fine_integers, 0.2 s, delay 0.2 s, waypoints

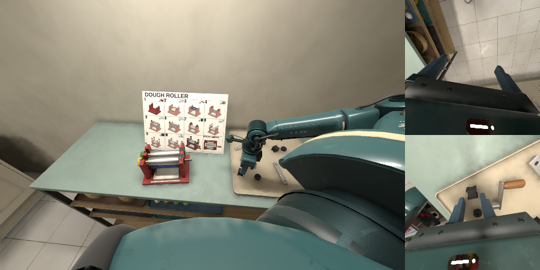R 291 -366 57, 0 1 -100, 66 -75 -1, 34. L 275 419 253, 0 0 -100, -50 87 0, 110. Base. Head -31 43. Camera 100 -43 563, 62 -38 -69, -52 -86 0
29129,-36624,5737,-29320,-11070,-8,3434,27472,41942,25293,-8147,30311,-43,11000,0,0,0,-5422,7553

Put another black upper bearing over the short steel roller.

29168,-36534,5871,-28731,-12671,0,3434,27443,41927,25295,-8145,30311,-41,11000,3,-5,2,-5414,7553
